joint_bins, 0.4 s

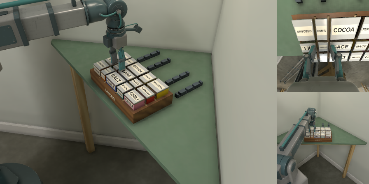R joints -29 92 75 76 0 -92 -14, 582 300 97, 0 0 -100, 69 -72 0, 44. Torso joints 630. Camera 782 -543 711, -11 74 -66, 99 14 0

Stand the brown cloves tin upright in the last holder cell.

129 138 126 126 128 118 127 245 128
